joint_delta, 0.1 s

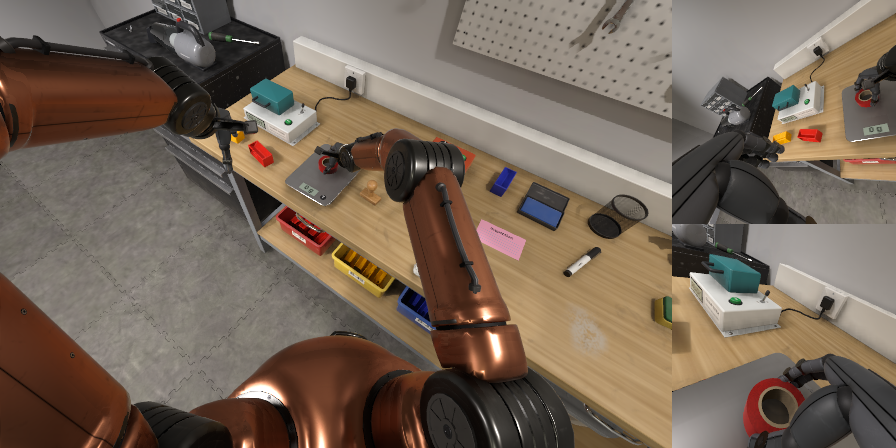R joints -2 76 -6 59 -23 0 47, 721 -71 47, 17 47 -87, 94 -33 0, 53, tips 12 7 105, 20 72 105, 5 74 105, -9 37 47. L joints -19 19 -9 109 -51 25 46, 522 139 312, 0 0 -100, -100 0 0, 81, tips 13 10 103, 18 -89 104, 3 -89 105, -11 -90 102. Torso joints 255. Camera 51 -9 731, 54 -7 -84, -13 -99 0

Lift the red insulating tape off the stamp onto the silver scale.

R504517499487501494498485t502532493i498484498m500483497r500500500
